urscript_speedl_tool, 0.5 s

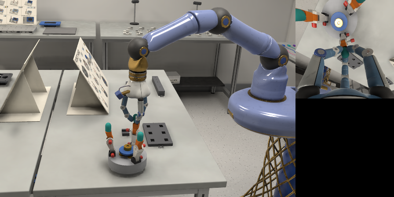R -18 544 1101, 0 100 0, -35 0 94, 13, tips 0 -14 145, 13 6 145, -13 9 145. Base. Camera 1526, 2 39 92, 100 -4 0

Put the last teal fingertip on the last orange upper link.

speedl(in_tool([0.000, 0.001, 0.007, 0.00, 0.00, 0.00]), a=5)
rq_move(254)
set_thumb([0.000, 0.000, 0.000])
set_index([0.000, 0.000, 0.000])
set_middle([-0.001, -0.002, 0.000])
set_base([0.000, 0.000, 0.000])
